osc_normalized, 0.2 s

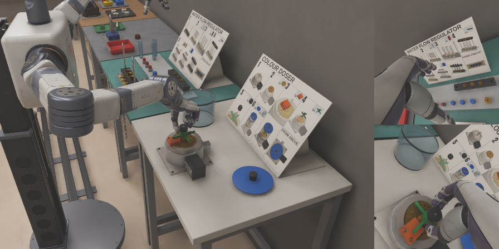R 483 -265 132, -1 0 -100, 82 57 -1, 36, tips 14 21 124, 24 72 125, 6 72 125, -10 40 66, -22 39 59. L 478 277 384, 0 0 -100, -86 -52 0, 96, tips 15 12 123, 21 -106 124, 4 -106 125, -13 -107 122, -28 -104 102. Base. Camera 289 -1259 809, 17 82 -55, 98 -21 0

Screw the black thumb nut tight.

[0.001, 0.003, 0.003, -0.012, 0.001, 0.394, 0.24, 0.000, 0.000, 0.000, 0.000, 0.000, 0.000, 0.000, 0.000, 0.000, 0.000, 0.000, 0.000, 0.000, 0.000, 0.000, 0.000, 0.000, 0.000, 0.000, 0.000, 0.000, -1.00, 0.000, 0.000, 0.000, 0.000, 0.000, 0.000, 0.000, 0.000, 0.000, 0.000, 0.000, 0.000, 0.000, 0.000, 0.000, 0.000, 0.000, 0.000]
